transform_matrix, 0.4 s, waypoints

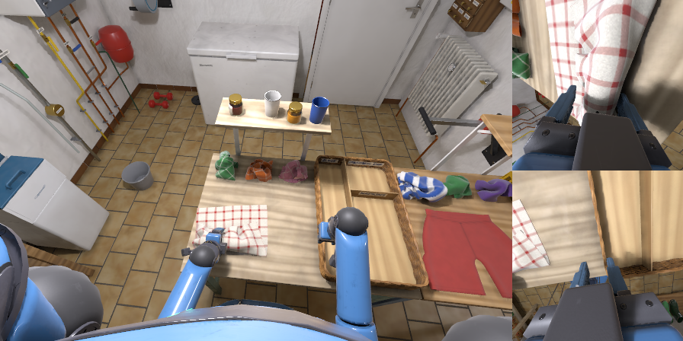R 376 -205 172, 14 0 -99, -1 -100 0, 34. L 378 182 36, 52 0 -85, -85 1 -52, 77. Base. Head 6 54. Camera 103 7 918, 58 6 -81, 10 -99 0
right matrix: 0.990 -0.007 0.137 0.376 -0.007 -1.000 -0.001 -0.205 0.137 0.000 -0.991 0.172; gripper: 0.034
left matrix: -0.007 -0.853 0.522 0.378 -1.000 0.005 -0.005 0.182 0.001 -0.522 -0.853 0.036; gripper: 0.077
base: 0.000 0.000 0.000
head: 0.100 0.946

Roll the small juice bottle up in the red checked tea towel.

right matrix: 0.990 -0.007 0.138 0.376 -0.007 -1.000 -0.001 -0.205 0.138 0.000 -0.990 0.172
left matrix: -0.001 -0.894 0.449 0.366 -1.000 0.000 -0.001 0.183 0.001 -0.449 -0.894 0.053; gripper: 0.078
